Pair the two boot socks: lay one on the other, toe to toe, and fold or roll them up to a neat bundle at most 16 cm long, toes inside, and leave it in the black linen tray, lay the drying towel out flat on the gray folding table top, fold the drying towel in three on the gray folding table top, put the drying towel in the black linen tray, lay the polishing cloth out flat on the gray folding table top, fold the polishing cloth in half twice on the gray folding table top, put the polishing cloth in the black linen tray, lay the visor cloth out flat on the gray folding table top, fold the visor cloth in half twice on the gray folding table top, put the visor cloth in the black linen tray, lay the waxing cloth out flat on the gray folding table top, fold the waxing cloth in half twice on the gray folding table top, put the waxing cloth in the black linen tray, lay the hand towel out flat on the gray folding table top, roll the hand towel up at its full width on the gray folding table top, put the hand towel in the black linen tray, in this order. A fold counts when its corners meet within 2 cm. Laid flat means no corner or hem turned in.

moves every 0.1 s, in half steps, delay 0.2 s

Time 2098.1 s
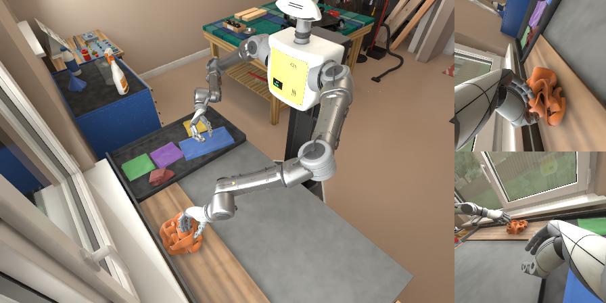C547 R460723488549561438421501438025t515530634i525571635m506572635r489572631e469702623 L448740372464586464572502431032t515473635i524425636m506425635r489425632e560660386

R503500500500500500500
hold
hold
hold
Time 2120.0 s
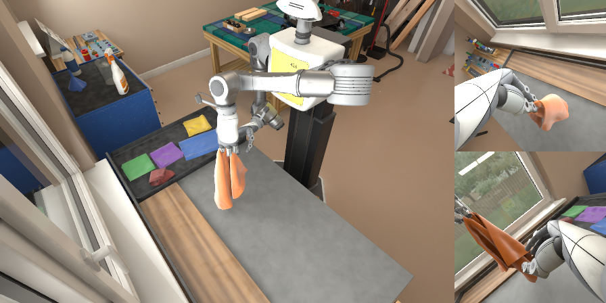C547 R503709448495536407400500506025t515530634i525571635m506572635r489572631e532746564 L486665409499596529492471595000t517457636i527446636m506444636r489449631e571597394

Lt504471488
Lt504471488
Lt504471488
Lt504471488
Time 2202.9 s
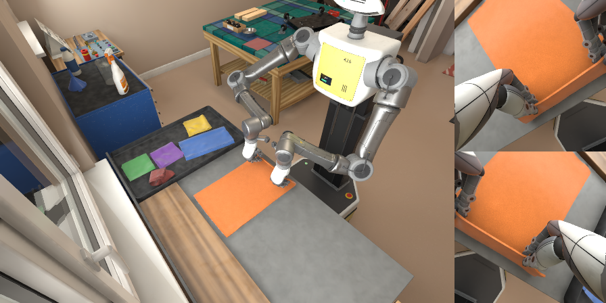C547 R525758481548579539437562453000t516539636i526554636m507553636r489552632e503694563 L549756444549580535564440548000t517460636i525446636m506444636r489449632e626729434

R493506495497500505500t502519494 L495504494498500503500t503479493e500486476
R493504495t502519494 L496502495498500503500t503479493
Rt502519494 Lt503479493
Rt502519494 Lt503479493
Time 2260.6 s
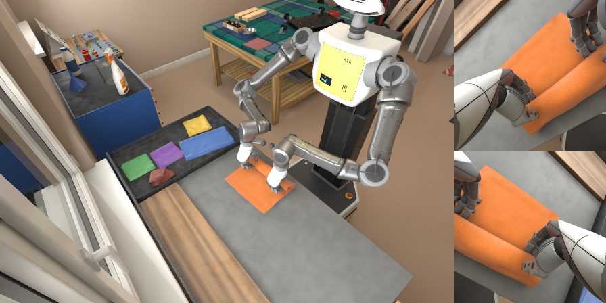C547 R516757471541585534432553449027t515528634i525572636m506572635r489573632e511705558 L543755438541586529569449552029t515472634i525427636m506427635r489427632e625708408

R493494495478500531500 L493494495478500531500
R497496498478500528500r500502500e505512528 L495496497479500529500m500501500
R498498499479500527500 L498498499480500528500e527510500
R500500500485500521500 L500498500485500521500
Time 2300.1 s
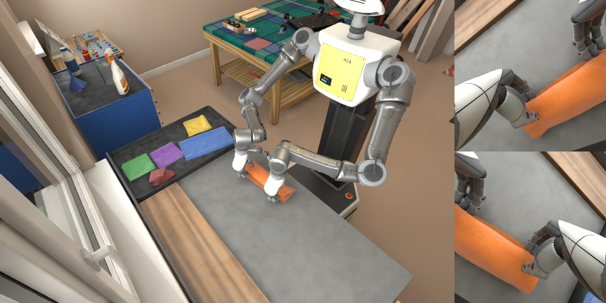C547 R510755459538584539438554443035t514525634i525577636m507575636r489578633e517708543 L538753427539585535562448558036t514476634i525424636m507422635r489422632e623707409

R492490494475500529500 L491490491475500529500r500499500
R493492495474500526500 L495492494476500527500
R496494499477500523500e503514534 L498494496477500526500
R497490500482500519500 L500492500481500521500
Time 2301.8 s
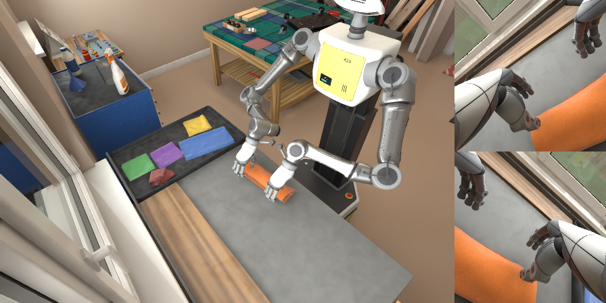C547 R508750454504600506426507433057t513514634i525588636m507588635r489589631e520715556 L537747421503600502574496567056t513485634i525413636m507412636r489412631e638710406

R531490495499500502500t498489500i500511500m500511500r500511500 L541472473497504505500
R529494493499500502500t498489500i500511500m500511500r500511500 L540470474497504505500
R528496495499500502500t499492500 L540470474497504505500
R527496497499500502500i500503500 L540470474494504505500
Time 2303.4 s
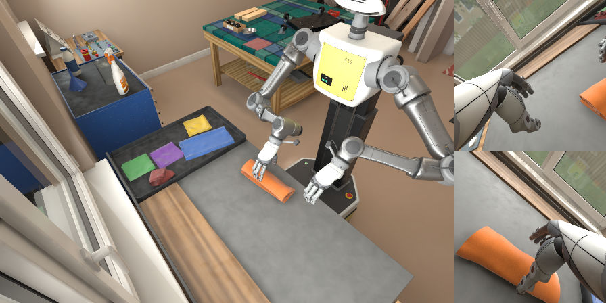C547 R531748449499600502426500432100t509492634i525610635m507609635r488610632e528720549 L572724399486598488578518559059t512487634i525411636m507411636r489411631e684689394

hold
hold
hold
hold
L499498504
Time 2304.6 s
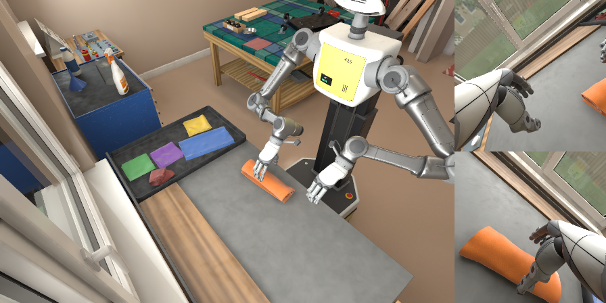C547 R532748449499600502426501432100t509492634i525610635m507609635r488610632e528721549 L573723399485598488578519559059t512487634i525411636m507411636r489411631e686688394

R481498523 L469520541502496497500t498510500i500490500m500490500r500490500
R478498528499500502500 L461528548503496495500t498511500i500489500m500489500r500489500
R474500530499500502500 L461532553503496495500t498511500i500489500m500489500r500489500
R475500529499500502500 L463530550502496494500t498510500i500492500m500490500r500490500e434542515
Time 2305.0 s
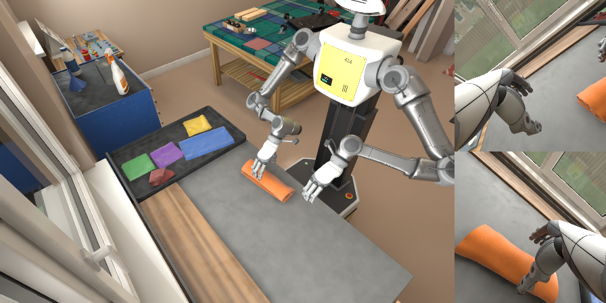C547 R530747451498600502426500432100t509492634i525610635m507609635r488610632e527721552 L569725403487598489578517561074t511494634i525404636m507404636r489403631e680694395

R478500528499500502500 L466528549502496494500i500494500
R479498527499500502500 L465528546502496497500
R478498524498500503500 L464528548504496498500
R481500523 L463530550502496497500
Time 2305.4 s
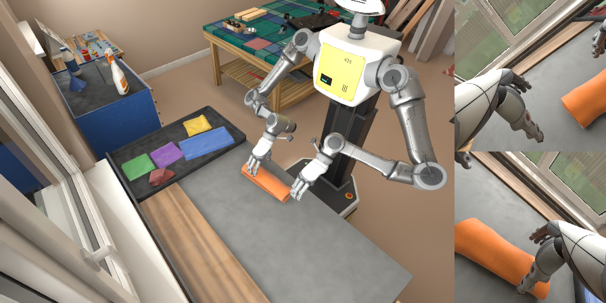C547 R524748457497600501427498432100t509492634i525610635m507609635r488610632e525721559 L561732413491599491576513563099t509507634i525392636m507391636r488391631e666704399

R483504525499500502500 L462530551501496498500e441532529
R484506523497500500500 L463530552501498498500
R485508519496500502500 L466530549501498498500
R486510517 L467530543
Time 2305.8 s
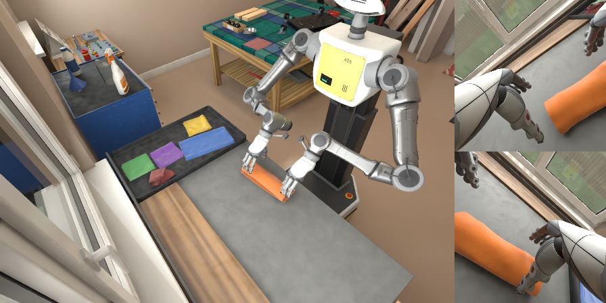C547 R520748461496600500427497432100t509492634i525610635m507609635r488610632e524720565 L553739423493599493574510566100t509507634i525390636m507391636r488390631e654712404

R491512513499500502500e496498517 L477532530500498500500
R496516509499500502500 L486534520500498500500
R499520504 L495536511
R502526501 L498538506e503508510
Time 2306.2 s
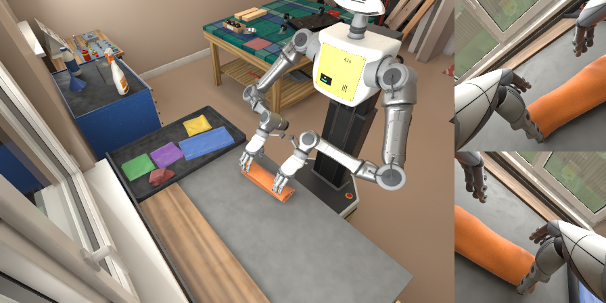C547 R517751465495600498427495432100t509492634i525610635m507609635r488610632e523720570 L546746432494600493574509567100t509507634i525390636m507391636r488390631e645717411

R503534500 L500538503
R503538500 L502538501
R502536501 L503534502
R500526503 L503524502
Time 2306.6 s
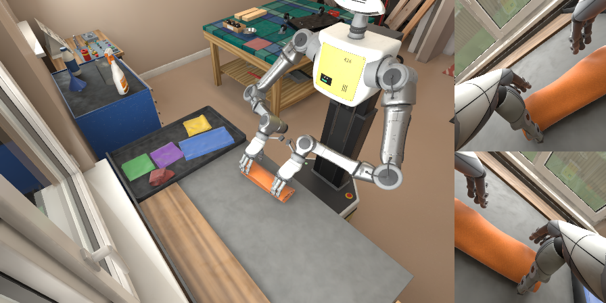C547 R516756465494600498427494432100t509492634i525610635m507609635r488610632e525722571 L545754433494600493573509567100t509507634i525390636m507391636r488390631e645720413

L503512502
R502502501
hold
hold
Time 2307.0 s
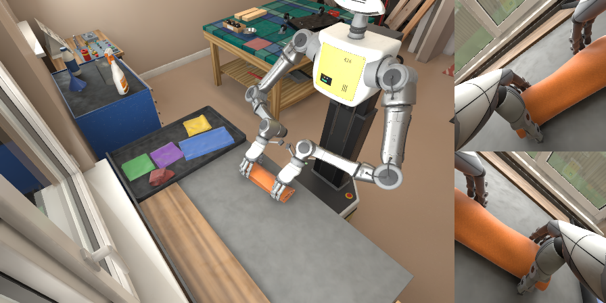C547 R516762465494600498427494432100t509492634i525610635m507609635r488610632e527724572 L545760433494600493573509567100t509507634i525390636m507391636r488390631e647721415

hold
hold
L500498500
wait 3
R502500504498500503500t501504500i500496500m500496500r500497500 L502500501t500497500i500501500m500502500r500503500
R502502504t501507500i500492500m500493500r500494500 L503502502498498503500t501494500i500504500m500506500r500507500
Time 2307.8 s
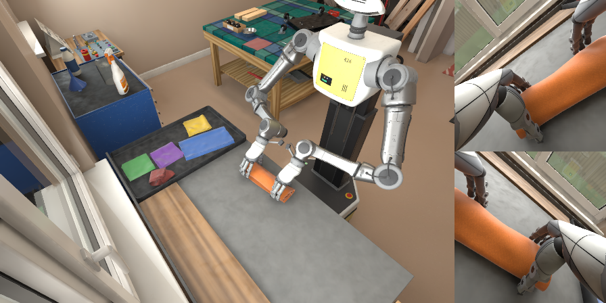C547 R516762465494600498427494432100t509492634i525610635m507609635r488610632e527724572 L545760433494600493573509567100t509507634i525390636m507391636r488390631e647721415

R502502504498500503500t502509500i500490500m500490500r500491500 Lt501491500i500508500m500509500r500510500
Rt502510500i500490500m500489500r500490500 L502500501499500502500t502491500i500509500m500511500r500511500
R499498502498500503500t502510500i500490500m500489500r500489500 L502498501499500502500t502490500i500510500m500511500r500511500
R500498500t502511500i500489500m500489500r500489500 Lt502490500i500509500m500511500r500511500
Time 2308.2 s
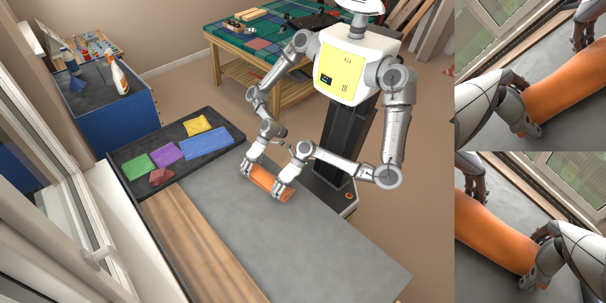C547 R516763465492600496427492432083t510501634i525600635m507601635r489603631e528724573 L545760433493599492573511568086t510499634i525397636m507398636r489399631e648722416

R502498501t502511500i500489500m500489500r500489500 L502498501499500502500t502490500i500509500m500511500r500511500
Rt502511500i500489500m500489500r500489500 L502498501t502490500i500509500m500511500r500511500
Rt501504500i500495500m500495500r500495500 Lt502490500i500509500m500505500r500505500
R500496500t500503500i500496500m500496500r500495500 L502498501t500497500i500509500m500505500r500504500
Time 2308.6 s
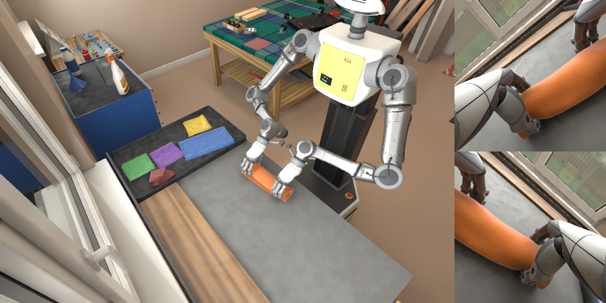C547 R516763465491599495427490432057t513514634i525587635m507587635r489589632e528724573 L545760433492599491573512568061t512488634i525409636m507412636r489412631e648722416

R500494500t500503500 L502496501t500497500i500504500
R502494501e493494500 L502494501t500500499i500502499m500502499r500503500
R500494503i500498500r500496500 L500494500t500494499i500504499m500503499r500506500
Rt500507499i500495499m500497499r500493500 L500494500t501491499i499506499m500503499r500506500
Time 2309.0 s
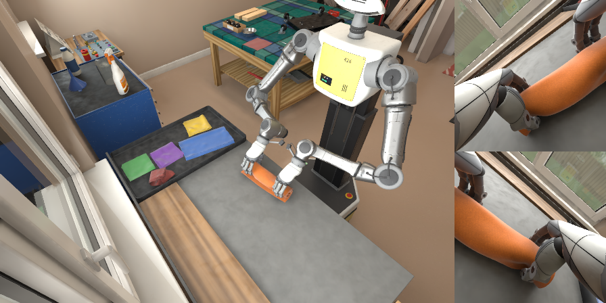C547 R516762465491599495427490432047t513518634i525582635m507582635r489583632e528724573 L546760433492599491573512568048t513482634i525418636m507418636r489417631e648722416

R502496501t500508499i500494499 L502494501t500492500
R502494501t500508499m500496499r500495500 Lt500494500i500504500m500503500r500503500
Rt500504500m500497500r500497500 L500496503t500498500m500503500r500503500
Rt500501500r500497500 Lr500504500
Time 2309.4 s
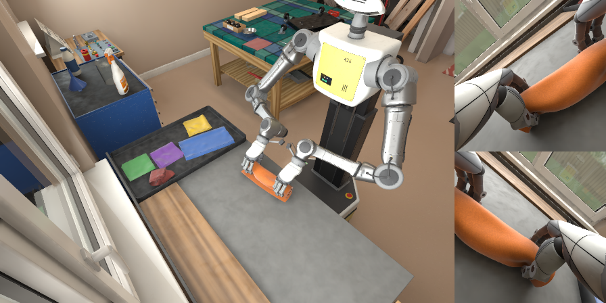C547 R516762465491599495427490432038t514524633i525577635m507579634r489576632e527724573 L545759433492599491573512568037t514475634i524422635m507421635r489423631e648722415

Rt499499500r500497500 Li500502500m500502500r500504500
Rr500497500 Lt499500500m500502500
Rt500499500 Li500501500r500502500
Ri500500501
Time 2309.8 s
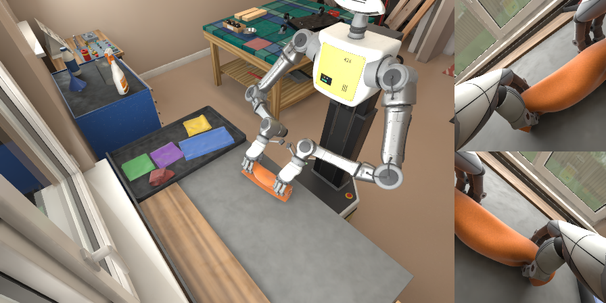C547 R516761465491599495427490432036t514524633i525576635m507577635r489573632e527723573 L545759433492599491573512568035t514475634i525424635m507423635r489428632e648722415

Rt500499501 Lr500502500
Rm500500501
Ri500499500m500499501
R503500500t500501500r500498500 Lt500500501
Rt500502500i500498500m500498500
hold
Rm500498500r500498500 Lt500498499i500502500m500502500r500501500
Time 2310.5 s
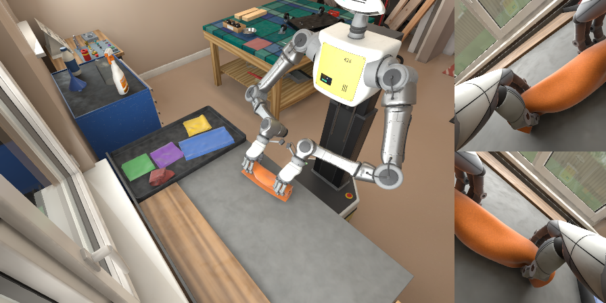C547 R516761465491599495427490432037t514522634i525576636m507576636r489571632e527724573 L545759433492599491573512568036t514476634i525424635m507424635r489429632e648722415

Rt500502500i500498500 Lr500502500
Rt500499500i500502500m500502500r500502500 Lt500501500i500499501m500499501r500498500
R502500501501500498500t498488501i500515502m500515502r500516502 L502500501501500498500t498513502i500486502m500485502r500484502
R502502501502500497500t496475500i500527501m500524501r500533501 L502502501502500497500t496526501i500474501m500471501r500470501
R502504501t496473499i500527500m500528500 L500502500t496527499i500472499r500467499e493494493
Rt497482498i500520498m500520498r500519499 Li500480498m500481498r500477498
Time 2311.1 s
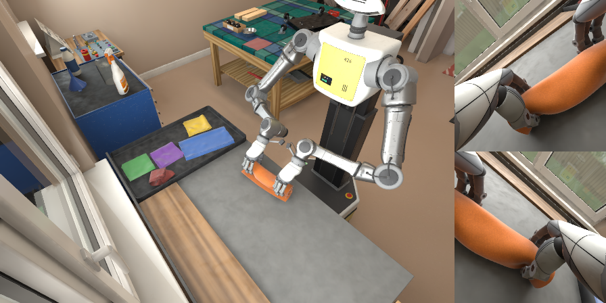C547 R516762465492600496427491432051t513516635i525584637m507583637r489579633e527724573 L545759433493599492573511568050t513483636i525416637m507416637r489420633e648722415

Rm500511498r500511498 Li500491498r500488498
Lr500496499
hold
R500494503 L502496501
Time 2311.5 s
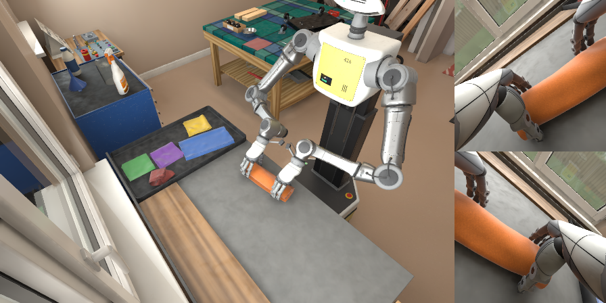C547 R516762465492600497427492432098t509494634i525608636m507608635r489606632e527724573 L545759433493599492573510568097t509506634i525392636m507392635r489391632e647721414

R500492503 L502492501
R502492501 L502492501
hold
hold
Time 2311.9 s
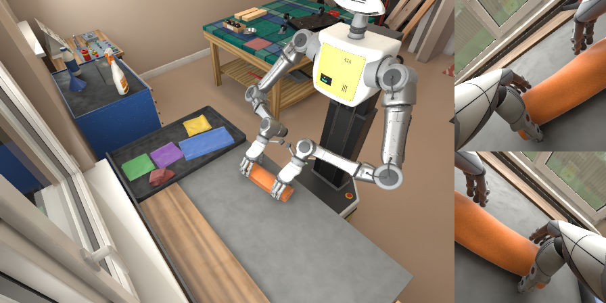C547 R516761465492600496427492432098t509494634i525609636m507608635r489609632e527724573 L545758433493599492573510568098t509506634i525391635m507392635r489391631e647721414

hold
R500482500 L502484501
R501466498501500498500 L502468501
R501454498502500497500 L503454500501500498500
R502448497502500497500e479482481 L504448498
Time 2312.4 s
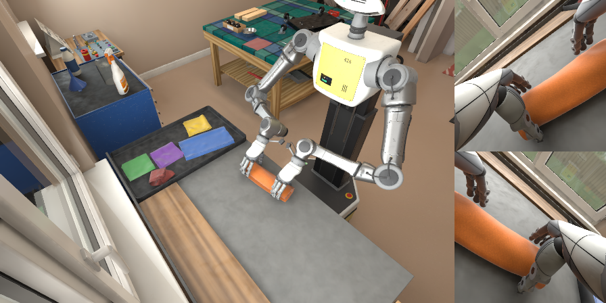C547 R516760465492600497427492432098t509494634i525609636m507608635r489609632e526723572 L545757433493599492573510568098t509506634i525391635m507392635r489391631e647721414

R503456495502500497500 L506448492
R507468493 L509454487500502500500
R511480491503500500500 L518460478500504500500e512474472
R515484486 L526464470497504500500
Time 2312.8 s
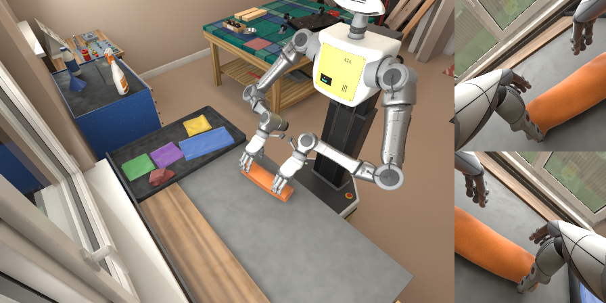C547 R517750464495600498427495432098t509494634i525609636m507608635r489609632e523720569 L546747432494600493573509568098t509506634i525391635m507392635r489391631e645718412

R520486482501500498500 L533468460497504500500
R524488480 L537472455499504502500
R523492482 L538476453
R523494482 L537476450499504502500e555462470
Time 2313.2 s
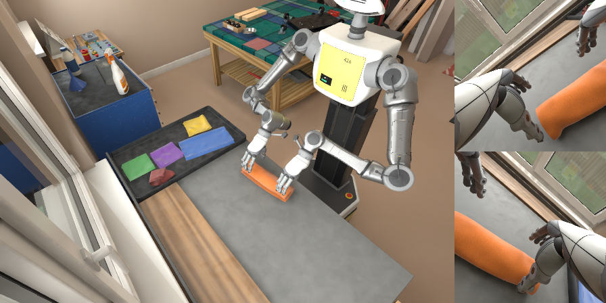C547 R519747462495600499427496432098t509494634i525609636m507608635r489609632e523720564 L550741427493599492574510566098t509506634i525391635m507392635r489391631e651713406

R520496482 L538478453498506503500
R520496482 L535478456498510503500
R519498484 L534480458498512503500
R519498484501500498500 L533480460497514505500
